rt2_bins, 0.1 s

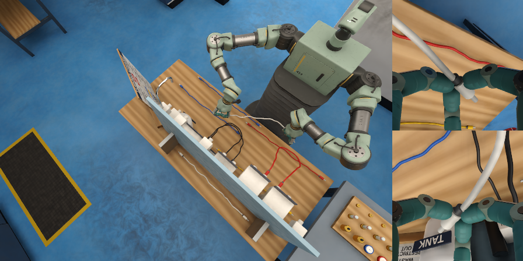R 493 -250 167, 22 -9 -97, 83 54 14, 8, tips 0 -14 133, 9 7 131, -5 10 131. L 313 164 151, -2 25 -97, -86 50 14, 8, tips 0 15 132, 9 -8 131, -4 -9 131. Base. Camera 913 37 1301, -20 -26 -94, -70 71 -5

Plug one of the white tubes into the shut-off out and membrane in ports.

0 135 137 138 130 127 140 255 128 128 128 128 128 128 128 128 128 137 120 135 124 122 116 255 128 128 128 128 128 128 128 128 128 128 128 128
